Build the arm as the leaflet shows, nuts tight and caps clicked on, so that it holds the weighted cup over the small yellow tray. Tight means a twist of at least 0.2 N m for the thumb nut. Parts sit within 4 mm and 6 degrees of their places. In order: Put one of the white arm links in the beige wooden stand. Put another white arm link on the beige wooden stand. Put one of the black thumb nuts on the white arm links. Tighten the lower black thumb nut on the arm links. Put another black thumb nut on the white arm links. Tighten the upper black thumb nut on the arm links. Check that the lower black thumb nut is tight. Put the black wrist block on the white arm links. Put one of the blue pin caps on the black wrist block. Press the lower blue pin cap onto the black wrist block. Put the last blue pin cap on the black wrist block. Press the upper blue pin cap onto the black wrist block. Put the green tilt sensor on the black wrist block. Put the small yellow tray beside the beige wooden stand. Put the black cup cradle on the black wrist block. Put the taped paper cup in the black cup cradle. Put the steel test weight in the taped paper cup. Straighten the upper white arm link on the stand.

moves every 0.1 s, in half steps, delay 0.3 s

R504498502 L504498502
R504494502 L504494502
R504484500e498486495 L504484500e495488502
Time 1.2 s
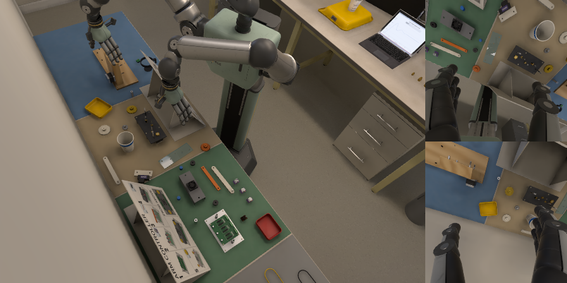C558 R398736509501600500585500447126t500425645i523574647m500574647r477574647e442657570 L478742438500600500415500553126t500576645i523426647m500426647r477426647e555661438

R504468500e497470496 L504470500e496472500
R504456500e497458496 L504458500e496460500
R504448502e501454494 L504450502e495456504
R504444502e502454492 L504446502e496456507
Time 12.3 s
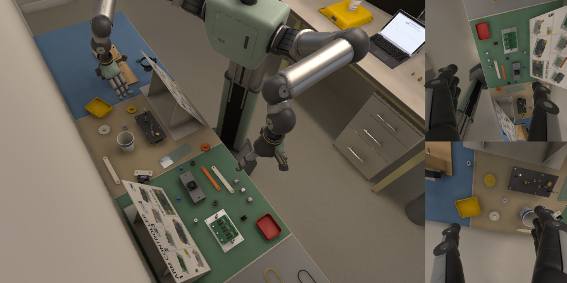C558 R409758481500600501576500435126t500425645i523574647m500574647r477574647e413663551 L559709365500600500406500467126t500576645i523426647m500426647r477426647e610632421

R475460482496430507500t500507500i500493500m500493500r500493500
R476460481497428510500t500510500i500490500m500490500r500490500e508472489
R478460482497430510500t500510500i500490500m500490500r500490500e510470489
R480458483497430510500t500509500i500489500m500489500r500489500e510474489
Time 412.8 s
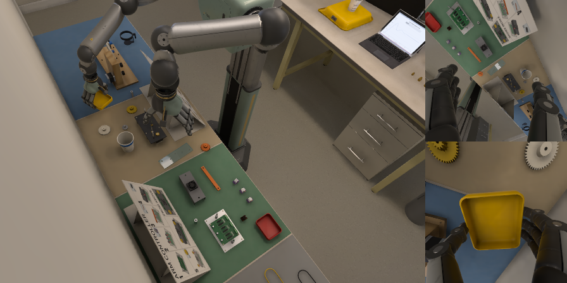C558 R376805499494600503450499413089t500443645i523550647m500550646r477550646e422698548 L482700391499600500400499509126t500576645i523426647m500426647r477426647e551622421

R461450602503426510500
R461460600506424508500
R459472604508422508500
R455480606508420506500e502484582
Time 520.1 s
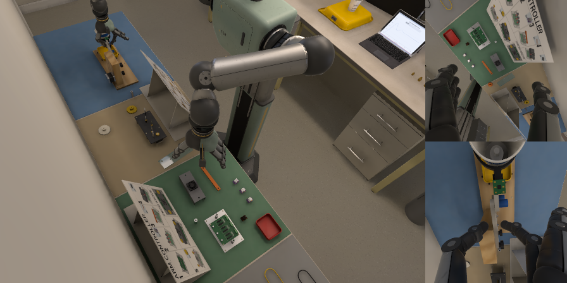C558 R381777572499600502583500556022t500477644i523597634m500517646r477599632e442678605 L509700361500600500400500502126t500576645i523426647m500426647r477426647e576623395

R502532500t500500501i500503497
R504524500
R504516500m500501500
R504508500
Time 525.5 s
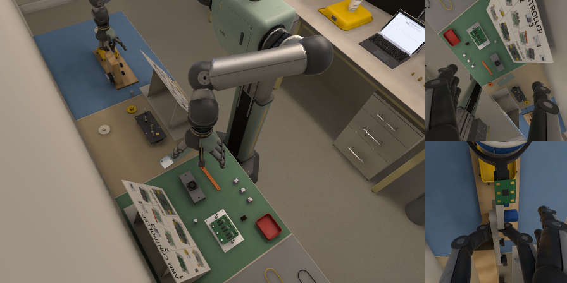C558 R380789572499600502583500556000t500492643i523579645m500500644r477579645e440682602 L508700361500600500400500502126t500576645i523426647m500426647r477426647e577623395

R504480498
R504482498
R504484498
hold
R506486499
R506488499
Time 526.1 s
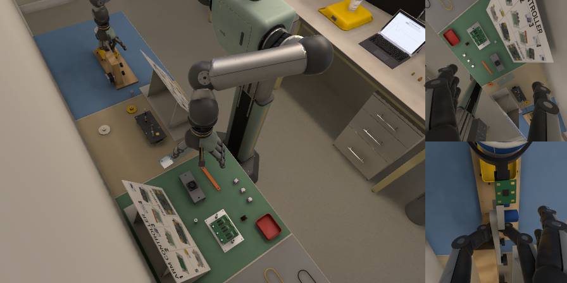C558 R380789572499600501583500556000t500492643i523579645m500501644r477579645e440682602 L508700361500600500400500502126t500576645i523426647m500426647r477426647e577623395

R506488499
R506490499
Rt500521488m500471479r500499500
hold
R506490499
hold
R508490501
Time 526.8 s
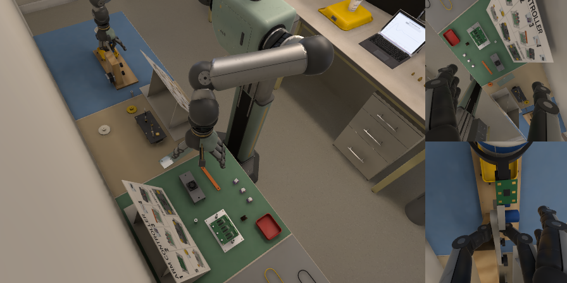C558 R379789572499600501583501556000t500494643i523579645m500500644r477578645e440682602 L508700361500600500400500502126t500576645i523426647m500426647r477426647e577623395

hold
hold
R504496498
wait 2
Rm500470479
hold
R504496498
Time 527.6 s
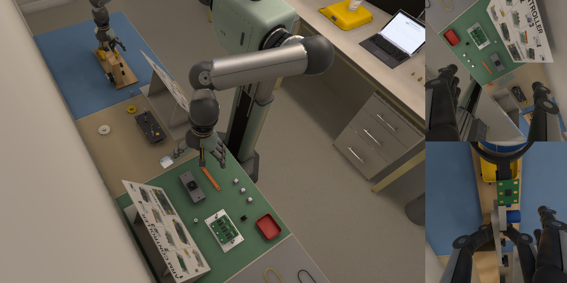C558 R379790572499600501583501556000t500495643i523579645m500501644r477578645e439682601 L509700361500600500400500502126t500576645i523426647m500426647r477426647e577623395

Rt500519489m500471479
Rt500518488
Rt500517488m500471478
Rt500512492i500505497m500479485r500506498
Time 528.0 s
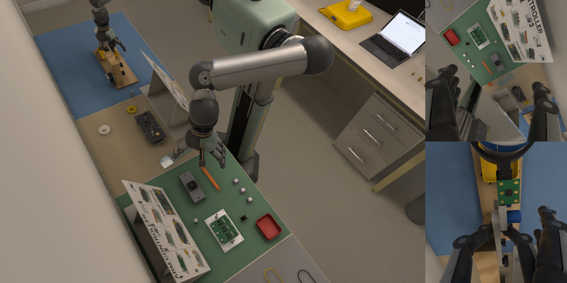C558 R379790572499600501583501556000t500495643i523579645m500501645r477578645e439682601 L508700361500600500400500502126t500576645i523426647m500426647r477426647e576623395

R508492501t500500499i500513493m500497497r500515492
R510490501t500491502i500517489m500508502r500516491
R508490503t500487502i500516489m500512502r500514491
Rt500485501m500514502r500512491
Rt500485501i500508494m500513501r500509493
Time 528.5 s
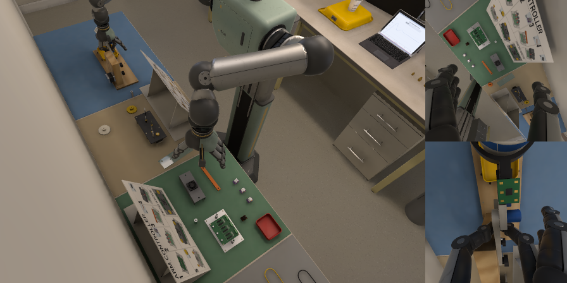C558 R379790572499600501583501556000t500494642i523583643m500503646r477583643e439682601 L508700361500600500400500502126t500576645i523426647m500426647r477426647e576623395

Rt500491501i500505496m500509500
Rt500497500
Rt500501500i500501499m500501499r500501499
R504498498i500502498
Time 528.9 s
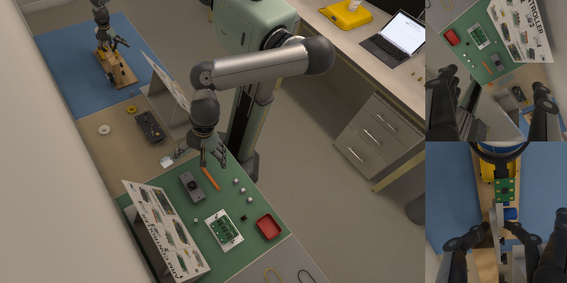C558 R380789572499600501583501556023t500478644i523601631m500519648r477601631e440682602 L509700361500600500400500502126t500576645i523426647m500426647r477426647e576623395

hold
R504498500t500501500m500499500
Rt500501500
hold
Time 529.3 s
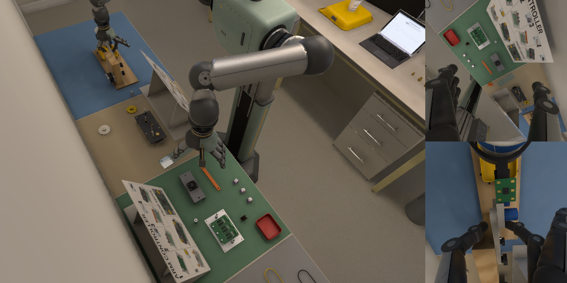C558 R380789572499600501583501556026t500477644i523601631m500521647r477602629e439682601 L509700361500600500400500502126t500576645i523426647m500426647r477426647e576623395

Rt500501501
Rt500502501m500499500
hold
R504494498t500501500
R504474498
R504450500
R506426501
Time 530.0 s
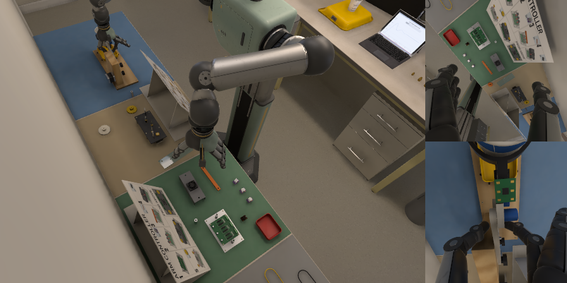C558 R380789572499600501583501556023t500479645i523601631m500519647r477603629e439682601 L509700361500600500400500502126t500576645i523426647m500426647r477426647e576623395

R506408503
R500406518
R492412535
R485428545
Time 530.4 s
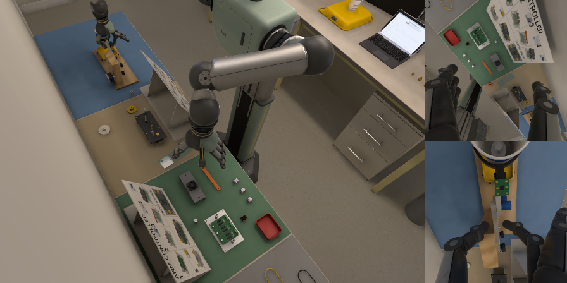C558 R380777572498600501583501556022t500479645i523601631m500519647r477603629e441680605 L509700361500600500400500502126t500576645i523426647m500426647r477426647e576623395

R483444544e495474493 Le490502499
R483456538e495466489
R486462531e495468489
R496476520
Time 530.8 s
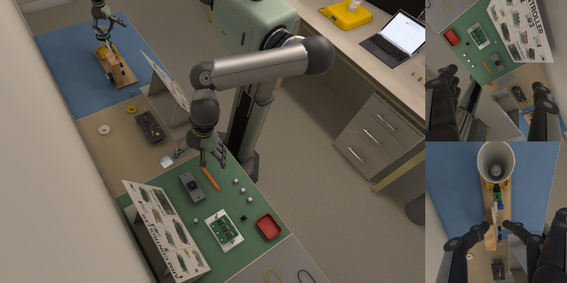C558 R377760580498600501583501556022t500479645i523601631m500519647r477603629e444676608 L509700361500600500400500502126t500576645i523426647m500426647r477426647e576623395

R501488508
R504496502
hold
hold
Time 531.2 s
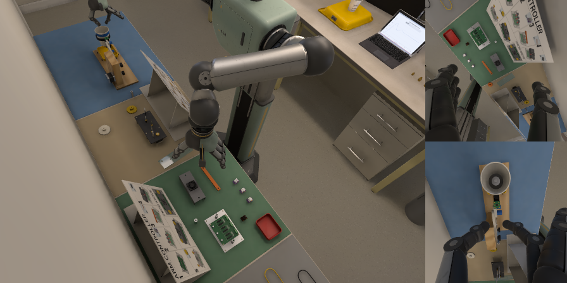C558 R374754585498600501583501556022t500479645i523601631m500519647r477603629e444671608 L509700361500600500400500502126t500576645i523426647m500426647r477426647e576623395

hold
hold
R504498496
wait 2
R502496500
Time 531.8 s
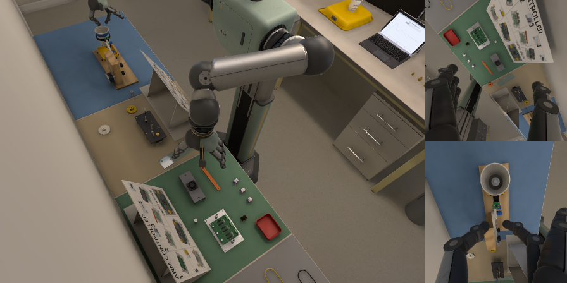C558 R374754586499600501583501556022t500479645i523601631m500519647r477603629e444671607 L509700361500600500400500502126t500576645i523426647m500426647r477426647e576623395

R502488500t500496500m500504500
R504480498t500493500m500507500e495484491
R504472498t500490500m500510500e497474492
R504466498t500488500m500511500e499470492
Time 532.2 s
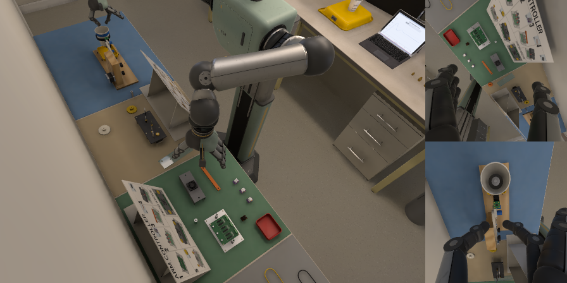C558 R374754585499600501583501556022t500479645i523601631m500519647r477603629e444671607 L509700361500600500400500502126t500576645i523426647m500426647r477426647e576623395

R504468498t500487500m500512500e497472490
R504470500t500487500m500512500e497472490
R504478500t500488500m500511500
R502486498
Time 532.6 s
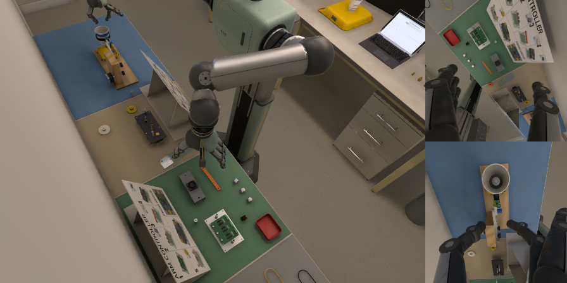C558 R374749585499600501583501556040t500471645i523601631m500528647r477603629e444667607 L509700361500600500400500502126t500576645i523426647m500426647r477426647e576623395

R502492498
hold
hold
hold
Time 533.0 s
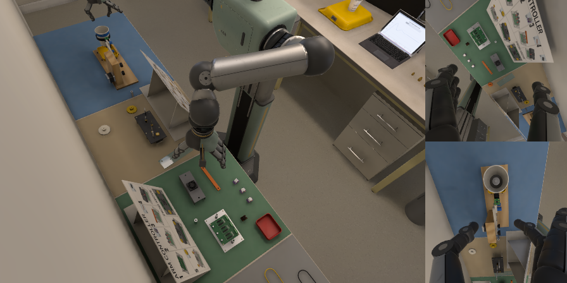C558 R374745585498600501583501556065t500458645i523601631m500541647r477603629e444663606 L509700361500600500400500502126t500576645i523426647m500426647r477426647e576623395

hold
hold
hold
hold
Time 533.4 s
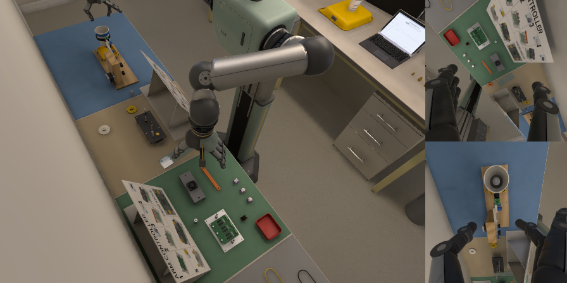C558 R374745585499600501583501556069t500456645i523601631m500542647r477603629e444663606 L509700361500600500400500502126t500576645i523426647m500426647r477426647e576623395

hold
hold
hold
hold
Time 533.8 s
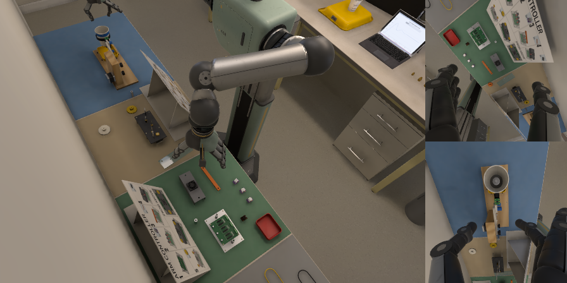C558 R374745585499600501583501556069t500456645i523601631m500542647r477603629e444663606 L509700361500600500400500502126t500576645i523426647m500426647r477426647e576623395

done
